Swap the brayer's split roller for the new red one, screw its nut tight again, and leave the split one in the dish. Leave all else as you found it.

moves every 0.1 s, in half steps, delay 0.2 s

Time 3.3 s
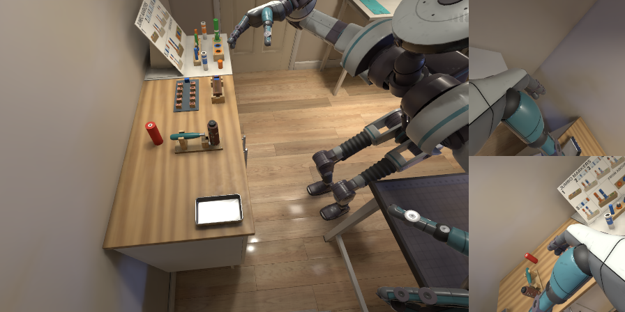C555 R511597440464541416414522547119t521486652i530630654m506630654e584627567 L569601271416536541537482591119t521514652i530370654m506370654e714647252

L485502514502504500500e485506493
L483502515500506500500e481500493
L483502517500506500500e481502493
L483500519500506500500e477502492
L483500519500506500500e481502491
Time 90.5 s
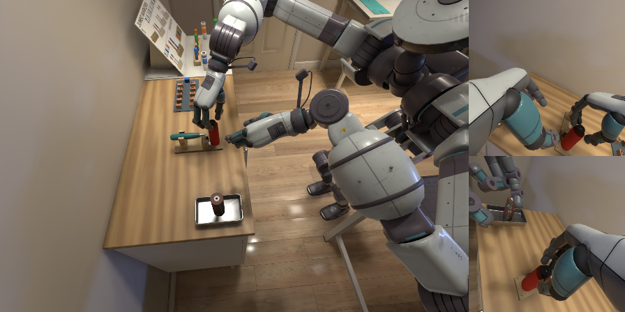C555 R478636383499600501441500420032t521532653i534584654m509584654e531589512 L503619358446564555571500570036t521481653i521403655m509446593e608621253

hold
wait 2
R502500500t500501500m500499500
R502500500500502500500t500505500i500496500m500495500
R502500500500504500500
R500500500500508500500t500505500i500496500m500495500
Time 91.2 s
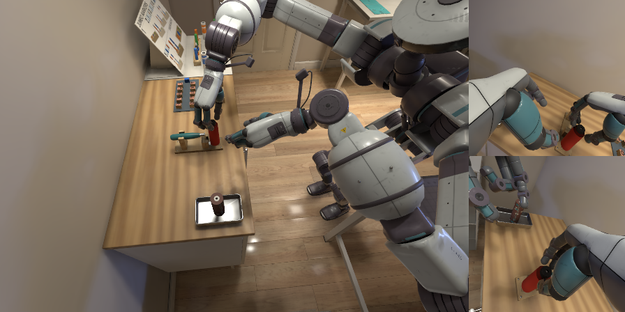C555 R478636383500600500446500416032t521532653i534584654m509584654e531590513 L503619357446564555571500570036t521481653i521403655m509446593e608621253

R500500500500518500500t500504500i500496500m500495500
R500500498500530500500t500504500i500496500m500501500
R502500498500550500500t501507498i499497499m500496498e498484488
R502500498502566500500t503522493i498491497m499489495e490492476
R501500496502580500500t505534485i497485494m499481492e483490459
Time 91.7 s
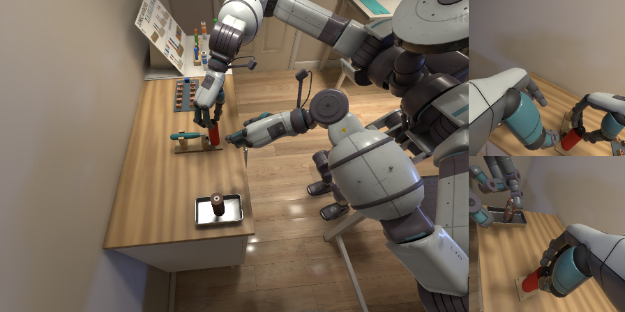C555 R478636383500600499435500424020t521538653i534578654m509579655e531588512 L503619357446564555571500570036t521481653i521403655m509446593e608621253

R501500496502592500500t505535484i498483493m499481491
R501500496502600500500t504535485i498482494m499481492
R501500496502606500500
R499500496504608501500t504533486i497483494
R498500498504608499500t503530488i497486495m499483493e480468381
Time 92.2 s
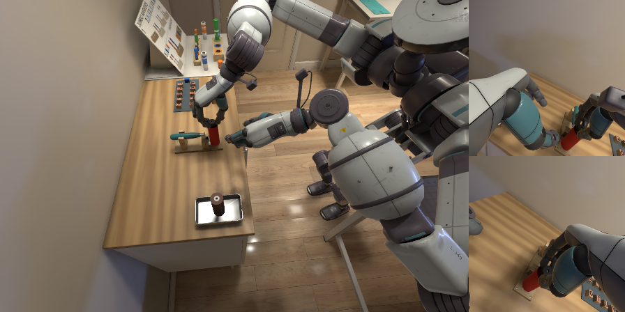C555 R478636383501600499400501491014t522542652i534576654m509577654e527583500 L503619358446564555571500570036t521481653i521403655m509446593e608621253

R500500498504608499500t503526490i497488496m499486494e486468380
R500500498506608499500t502523492i497490497m499488495e491474385
R498502498504608499500t502521493i498491497m499489496e501464389
R498502498504608499500t502519494e516442391
R500502498505610497500t502518494i499492497e528436397
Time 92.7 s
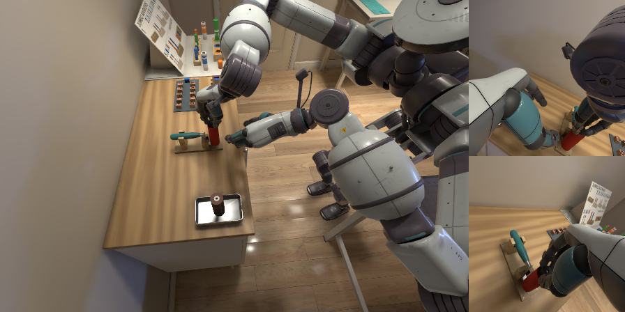C555 R478636382500600498439501579015t522541652i534576654m509577654e523576472 L503619357446564555571500570036t521481653i521403655m509446593e608621253

R500500498502610498500e526450407
R498500500502608498500t502520493i498492497e521470426
R498500502500608498500t502522492i498490497m499488495e509492449
R498500502500608498500t502523492i498489497m499487495e498512477
R500500502498608498500t502525491i498488496m499486494
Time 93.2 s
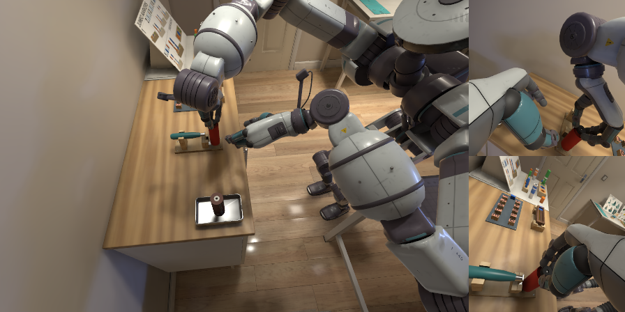C555 R478636382499600500535500594015t522541653i534576654m509577654e528563448 L503619357446564555571500570036t521481653i521403655m509446593e608620253

R500500502498608498500e489516529
R500500502498608498500t502524491i498489496m500487494
R500500502498606498500
R502502502496604497500t502523492e488524607
R502500502496604499500e487542636
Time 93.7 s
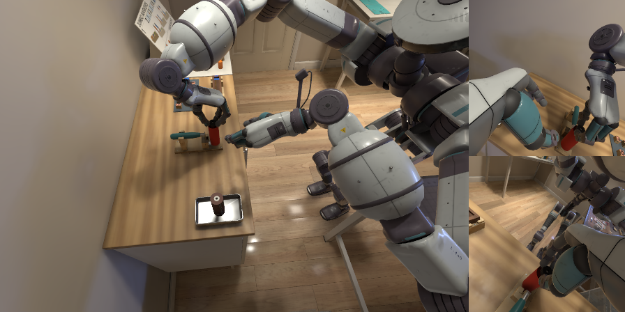C555 R478636382499600501598501521015t522541652i534576654m509577654e527566451 L503619357446564555571500570036t521481653i521403655m509446593e608621253

R501500504494606499500e496542645
R501500504494608499500i498490497m499488495
R502500502494610499500i498491497
R504500501496604499500e542474609
R504500501496594501500t502523492e536492597
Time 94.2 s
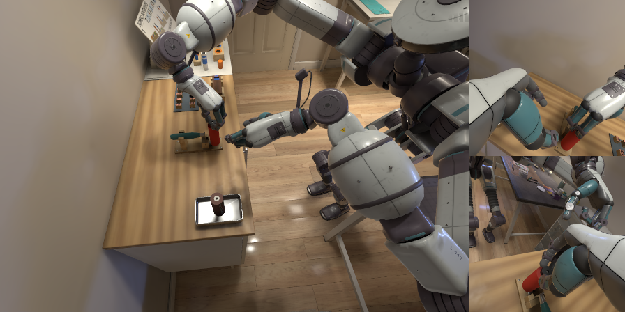C555 R478636383500600502572502430015t522541653i534575654m509577654e526570481 L502619358446564555571500570036t521481653i521403655m509446593e608621253

R502500500496580501500m499489495e534490577
R502500500496560501500e526490551
R502498500496538501500
Re509498518
R502498498498504502500t502524491i498490496m500487495
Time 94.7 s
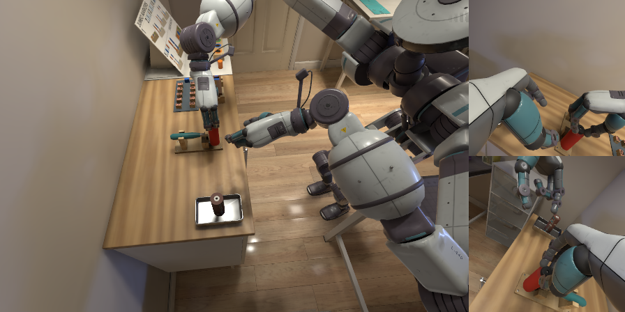C555 R478636383501600501500501400015t521541653i534576654m509577654e535565501 L503618358446564555571500570036t521481653i521403655m509446593e608621253

Rt502519493i498492497m500490496
R500498500t501516495i498493498m500491497
Rt501517495
Rt501519494i499491498m499490496
R502498500i499491497
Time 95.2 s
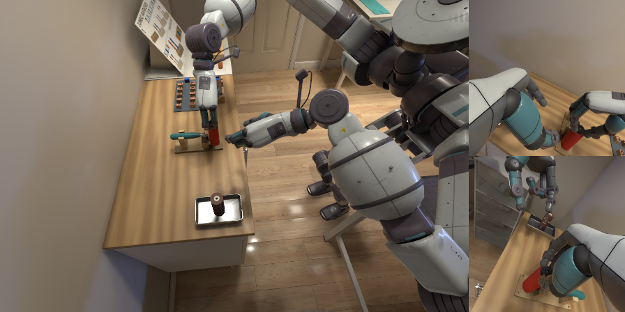C555 R478636383500600499492500400016t521541652i533576654m509577654e536565504 L503619357446564555571500570036t521481653i521403655m509446593e608621253

Rt501517494i499492497
Rt501516495
Ri499493498m500491496
Rt502517495m500490496
Rt501515496m500491497
R500496500t500506498i499497499m500496499e498506502
R500496500500498500500t499500500i499500500m499500500e495512503
R500498500500496500500t500499500i500501500m500501500e491518503
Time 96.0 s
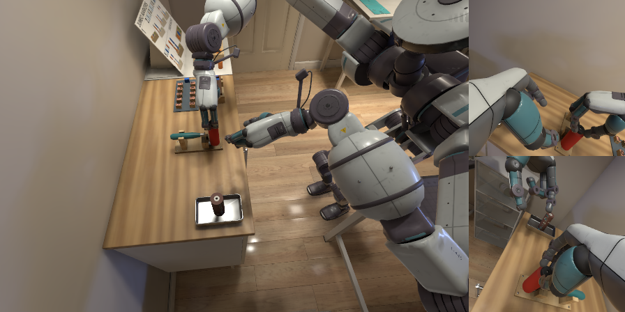C555 R479636383500600499492499400016t521541653i534576654m508577654e536565504 L503619357446564555571500570036t521481653i521403655m509446593e608621253

R502498500500492500500e488526502
R502498500500484500500t500500499i500501499m500501499e484536501
R500500500500474500500t500498499i500502499m500502499e476552498
R498500500500450500500t500494499i500506500m500506499
R498502500502426500500t501493500m501506500
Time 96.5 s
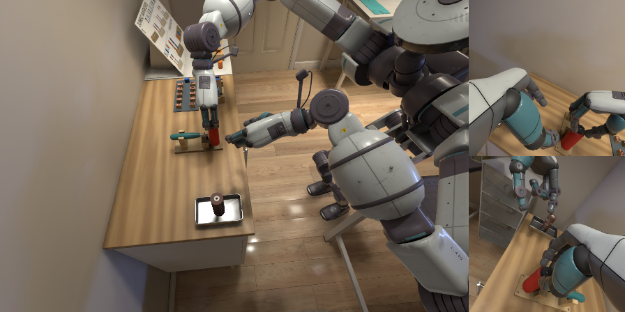C555 R479635383500600500499500400020t521538653i534577654m508579655e534571505 L503619357446564555571500570036t521481653i521403655m509446593e608621253

R498502498502408500500t501495501i500504501m501503500
R499502496502398498500
R499502496502394498500t500500501e460524380
R499502496502392498500e473504374
R499500496504390501500
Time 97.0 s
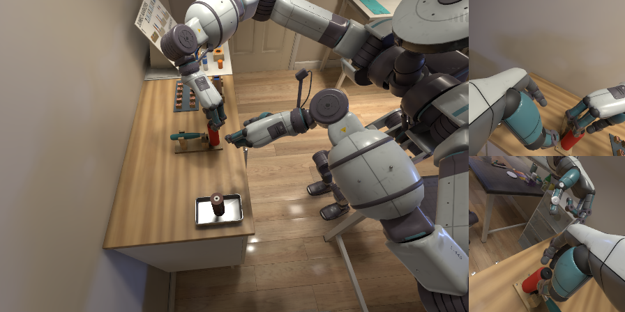C555 R478635383499600499564500423033t521531653i534584654m509585654e523585490 L503619358446564554571500570036t521481653i521403655m509446593e608620253

R499500496504392501500
R501502496506406501500e499482400
R501502496506422503500e518432416
R500498498504430503500e535400423
R502494500504426503500e544396422
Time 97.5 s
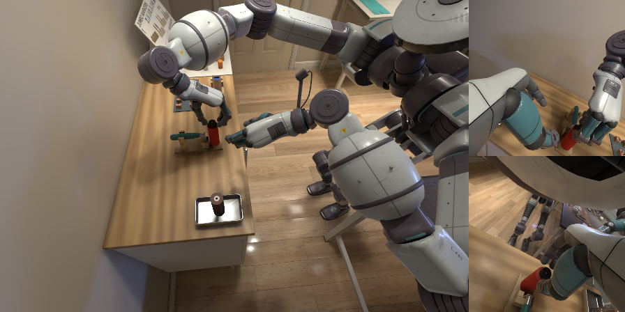C555 R478636382501600498600499509032t521532653i534584654m509585654e519585462 L503619357446564554571500570036t521481653i521403655m509446593e608621253

R502496500504416503500e542414432
R500498500504406503500e533440459
R498500500502398502500
R500500502501394504500
R502498502501392504500
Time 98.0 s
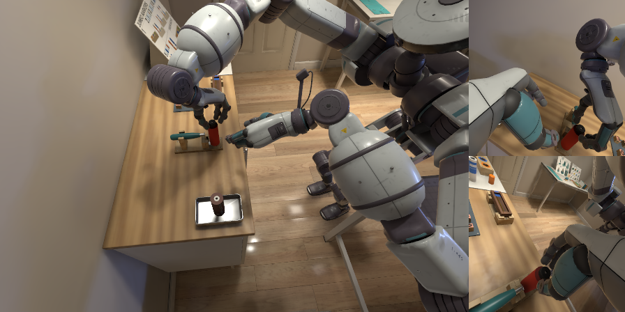C555 R478636382501600499567500575032t521532653i534584654m509585654e528564446 L503619357446564555571500570036t521481653i521403655m509446593e608621253

R502496500501390504500e518460548
R502498498501390504500
R502500500500392502500
R502500502500392502500e500506606
R501500504498392502500e487542626
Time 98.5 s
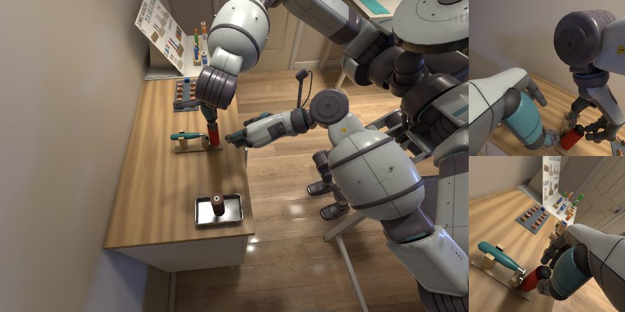C555 R478636382501600500473500596032t521532653i534584654m509585654e532556456 L503618357446564555571500570036t521481653i521403655m509446593e608621253

R502500502498392502500e479576636
R502500502498392502500e481600639
R500500502496392501500
R499500504496394501500
R501498504496400501500
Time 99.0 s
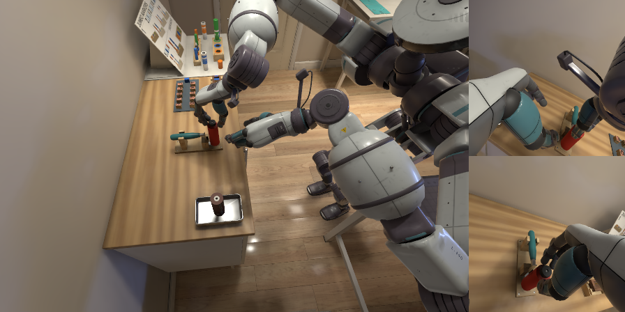C555 R479635382501600502404500529032t521532653i534584654m509585654e528569486 L503619358446564555571500570036t521481653i521403655m509446593e608621253

R501500504496408499500
R500500502496414499500
R498500500496420499500e507544544
R498500502496432499500
R498498502496448499500
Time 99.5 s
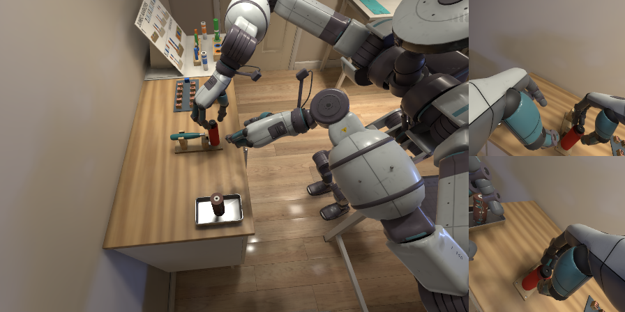C555 R479635383500600502418501443032t521532653i534584654m509585654e531584509 L503618358446564555571500570036t521481653i521403655m509446593e608621253

R498500500496470499500e500518510
R500502498496488497500
hold
R500500500500500500500
hold
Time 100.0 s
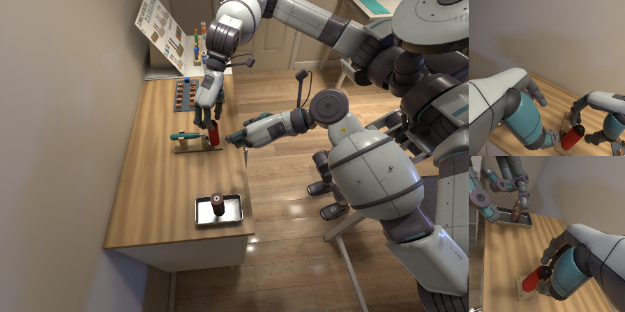C555 R478636383500600500447500416032t521532653i534584654m509585654e531590513 L503619357446564555571500570036t521481653i521403655m509446593e608621253

Rt500501500m500501500
Rt500505500i500497500m500497500
R500502500500502500500t500506500i500496500m500493500
R502502500500504500500t500505500i500496500m500491500
R502500500500506500500t500505500i500496500m500496500
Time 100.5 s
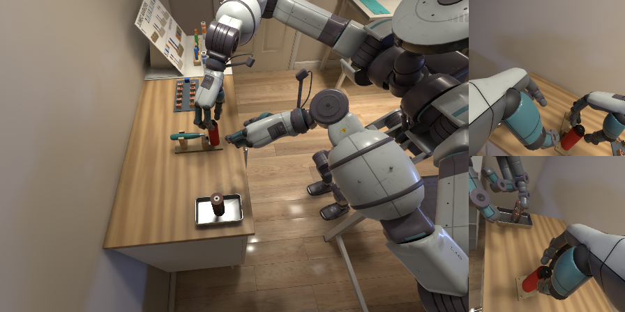C555 R478636383500600500446500416028t522534653i534582654m509583654e531590513 L503619357446564555571500570036t521481653i521403655m509446593e608621253

R500500500500514500500i500496500m500501500
R500500500500524500500t501509497i499497499m500496498
R500500500500542500500t503524491i498490496m499486494
R502502498500560500500t503527490i498488496m499484494e493490481
R503500496502576500500t503528489i498487495m499484493e483498467
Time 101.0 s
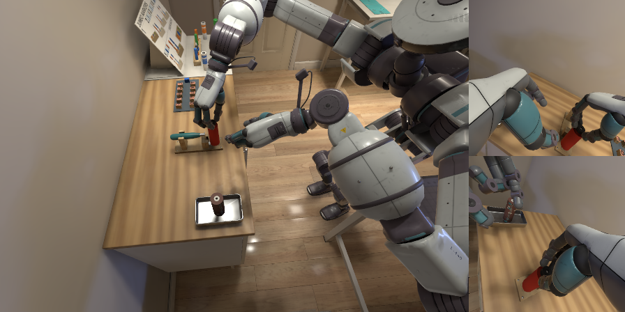C555 R478636383500600500434500425018t522540653i534577654m509579654e531588513 L503619357446564555571500570036t521481653i521403655m509446593e608621253

R501500496502588500500t504533486i498484494m499481492
R501500496502596500500t504536483i497482493m499480491
R501500496502602500500t504536484i497483494
R500500498504606501500t503534485i497484494m498482492e478458393
R500500498504608499500t503532487i497485495
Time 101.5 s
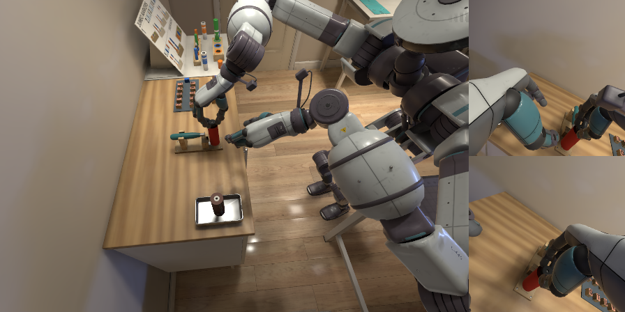C555 R479636383500600498400500493015t522542652i534576653m510577654e528584502 L503619358446564555571500570036t521481653i521403655m509446593e608620253

R499502496504610499500t503529488i498486495m498484493e484466380
R499502496504610499500t502527490i498487496m500485494
R500502498504608499500t502525490i498488496m500486494e495474388
R500502498504608499500t501524491e512446391
R500502500505608497500t501523491i498489496m499487494e524432393
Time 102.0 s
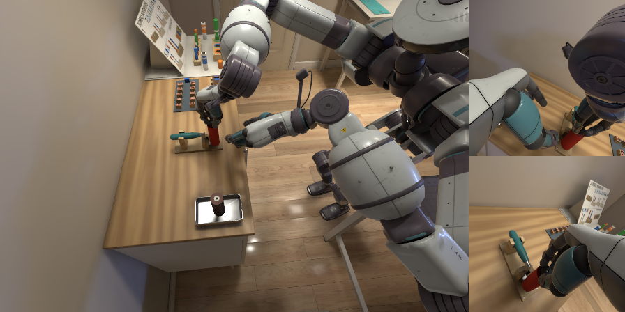C555 R478636382500600498441501581015t522542652i534576654m509577654e523577474 L503619357446564555571500570036t521481653i521403655m509446593e608620253

R500500498503608496500m499487495e527442403
R498500500502608498500t501525491m500486495e522462417
R498500502502608498500t502527490i497488496m500485494e513484437
R498500502500608498500t502528489i497487496e501506468
R498500502498608498500
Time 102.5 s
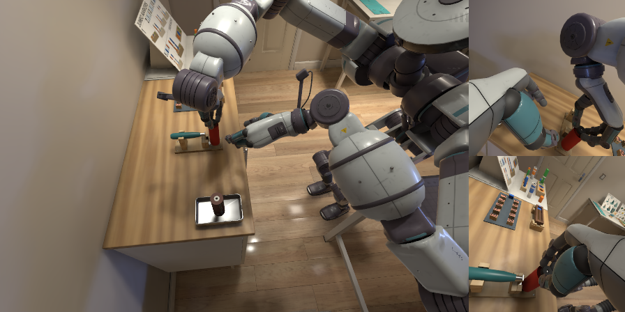C555 R478636382499600500536500593015t522542652i534576653m509577654e528563450 L503619357446564555571500570036t521481653i521403655m509446593e608620253

R500500502498608498500t502527489i498488496e488520520
R500502502498608498500
R500500502498606498500t502526490m499486494
R500502502496604497500e490516594
R502502502496604499500t501525491i498489496e487534626
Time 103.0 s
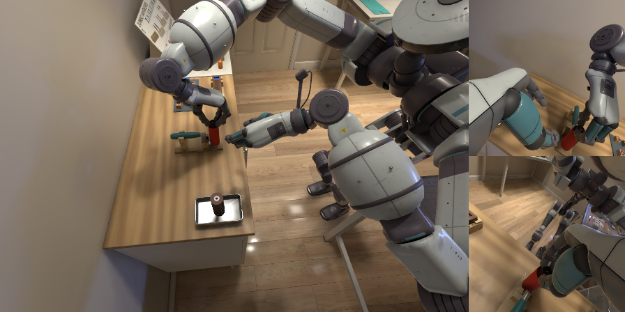C555 R478636382499600501598501519015t522541652i534576654m509577654e527566450 L503619357446564555571500570036t521481653i521403655m509446593e608621253

R501502504496606499500e492544643
R501500504494608499500e508524641
R502500502494608499500
R504500501496606499500
R504500501496598501500t502527490e540482600
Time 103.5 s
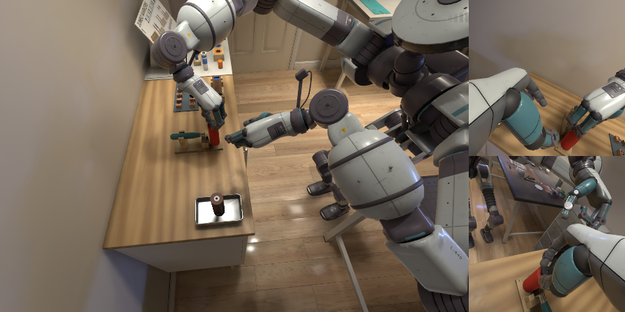C555 R478636383500600502570501428015t521541652i533576653m509577654e526571479 L502619358446564555571500570036t521481653i521403655m509446593e608621253

R504500501496586501500e536492587
R502500502494566501500e528496564
R502500500496546501500e522492540
R502498500498526502500
hold
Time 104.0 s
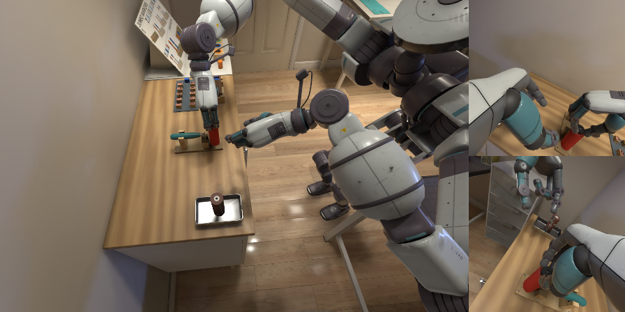C555 R478636383501600500499500400015t521541652i533576653m509577654e535566501 L503619358446564555571500570036t521481653i521403655m509446593e608621253

Rt503524491i498491497
Rt502518494i499494498m499490496
Rt501514496i499495499m500492497
Rt500505499i500498500m500497499e497510506
R500498498500498500500t499500500i500499500m501500500
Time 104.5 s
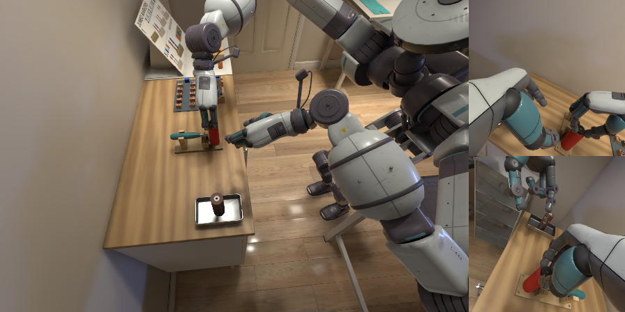C555 R478636383501600500492500400016t521541652i533576654m508577654e537565503 L503619357446564555571500570036t521481653i521403655m509446593e608621253

R500500500500494500500t500500499i500500499e491522505
R500500500500490500500t500500499i500501500m500501500e489528506
R500500500500482500500i500501500e482540501
R502498498500472500500t500498500i500503500m500503500e474554496
R500502500500450500500t500494501i500506500m500506500
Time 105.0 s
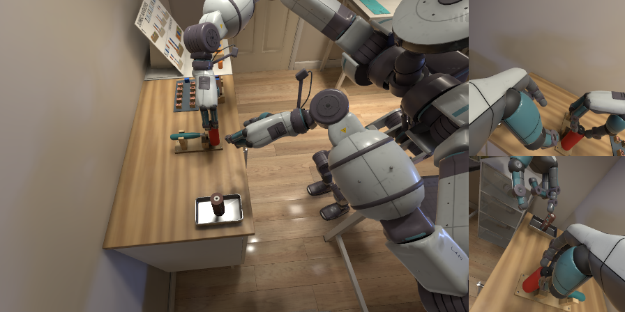C555 R478636383500600500497500400020t521538652i534578654m509579654e535569505 L503619357446564555571500570036t521481653i521403655m509446593e608621253

R498502500500424500500t500492501m500506500
R496502499502406500500t500495501
R496502497502396500500m500501500
R499502496502392498500i500500501m500499500e465518383
R499502496504392499500e475498372
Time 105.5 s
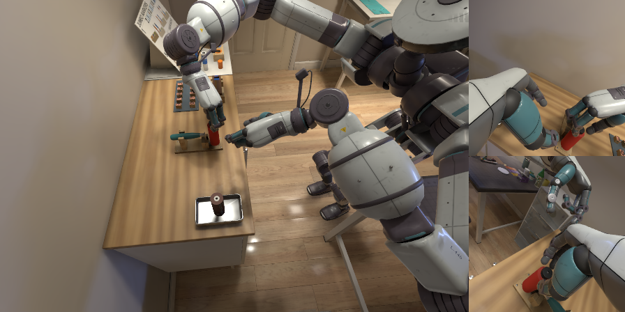C555 R478636383499600499557500418033t521531653i534584654m509585654e525583495 L503619358446564554571500570036t521481653i521403655m509446593e608621253

R499498496504392501500
R501500496504394501500
R501502496504408501500e500478405
R501502494506422501500e522430417
R501496496506430503500e536400419
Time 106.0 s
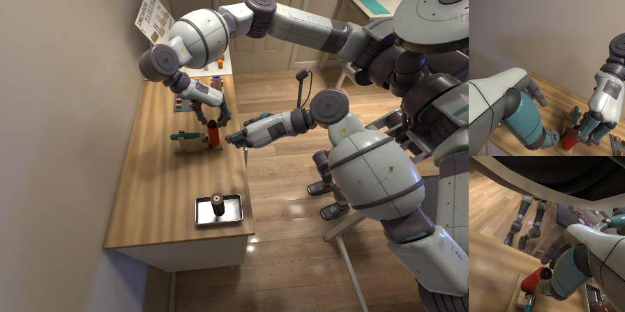C555 R478636383501600498600499503033t521531654i534584655m509584654e519587466 L503619357446564554571500570036t521481653i521403655m509446593e608620253

R500494498504424503500e544398420
R500496500504414503500e541418436
R500498502503406505500i500501500e530442465
R500500502501398504500
R500498502502394502500e518462515
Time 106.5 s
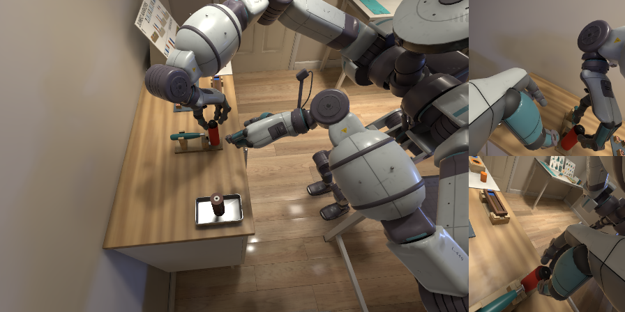C555 R478636382501600499572500570033t521531654i534584655m509584654e526567447 L503619357446564555571500570036t521481653i521403655m509446593e608621253

R502498500502392502500
R502498500501392504500e520458548
R502498500499392504500
R502498502500390502500e505490590
R502500502500390502500e491522610
